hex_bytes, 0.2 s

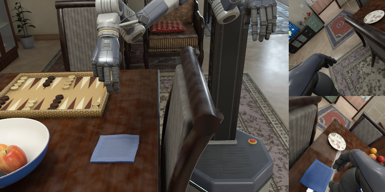R -104 370 773, 0 100 1, -8 1 -100, 31, tips 15 22 124, 24 68 125, 6 70 125, -10 40 66, -21 39 60. L 318 260 886, 0 100 0, 4 0 100, 96, tips 15 12 123, 21 -106 124, 4 -106 125, -13 -107 122, -28 -104 102. Camera 1316, -2 47 88, 100 5 0

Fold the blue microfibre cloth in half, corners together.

7E19DF94D7FB803828B817FF7F88017FF7EB8007FF7FE801800800800800800800800800800800800800000800800800800800800800800800800800800800800800
